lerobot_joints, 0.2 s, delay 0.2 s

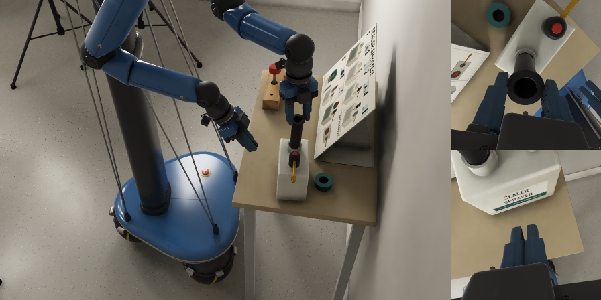R joints 13 -41 121 1 -44 -1, 297 -262 162, 56 -12 -82, -21 -98 0, 5. L joints -52 33 70 3 -95 -16, 428 -241 265, 5 -13 -99, -93 -37 0, 40. Torso joints 832. Base. Camera 316 -1287 1326, -6 65 -76, 100 5 -4
{"right_j1.pos": 12.6, "right_j2.pos": -41.4, "right_j3.pos": 120.8, "right_j4.pos": 0.6, "right_j5.pos": -44.3, "right_j6.pos": -0.9, "right_grip.pos": 5, "left_j1.pos": -51.7, "left_j2.pos": 32.7, "left_j3.pos": 70.2, "left_j4.pos": 2.5, "left_j5.pos": -95.4, "left_j6.pos": -16.1, "left_grip.pos": 43, "t1.pos": 832.0, "forward.pos": 0.0, "left.pos": 0.0, "turn_left.pos": 0.0}

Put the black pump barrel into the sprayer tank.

{"right_j1.pos": 12.4, "right_j2.pos": -41.4, "right_j3.pos": 120.8, "right_j4.pos": 0.5, "right_j5.pos": -44.2, "right_j6.pos": -0.7, "right_grip.pos": 8, "left_j1.pos": -51.7, "left_j2.pos": 32.5, "left_j3.pos": 58.8, "left_j4.pos": 2.4, "left_j5.pos": -83.7, "left_j6.pos": -16.6, "left_grip.pos": 1, "t1.pos": 832.0, "forward.pos": 0.2, "left.pos": 0.1, "turn_left.pos": 0.0}
